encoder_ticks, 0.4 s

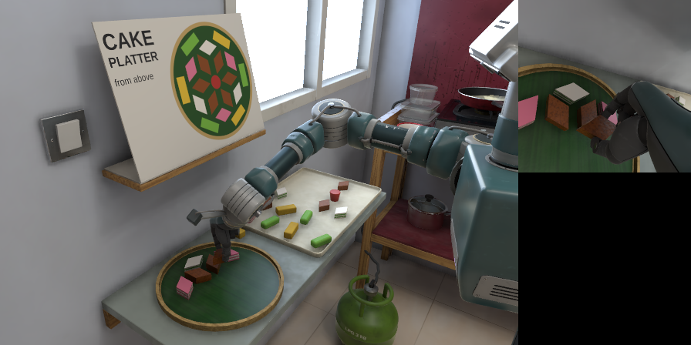R joints 94 21 -110 92 -120 89 -60, 597 -56 74, 0 0 -100, 70 -71 0, 17, tips 15 25 125, 15 70 125, 7 45 64, -10 42 58, -21 41 52. Torso joints 631. Base. Camera 238 673 666, 31 -85 -42, -94 -34 1
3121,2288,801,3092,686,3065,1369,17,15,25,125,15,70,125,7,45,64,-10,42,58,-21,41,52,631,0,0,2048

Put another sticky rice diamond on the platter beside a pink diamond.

3094,2166,817,2987,703,3084,1385,2,16,32,122,16,62,123,7,45,64,-10,42,57,-21,41,52,631,0,0,2048
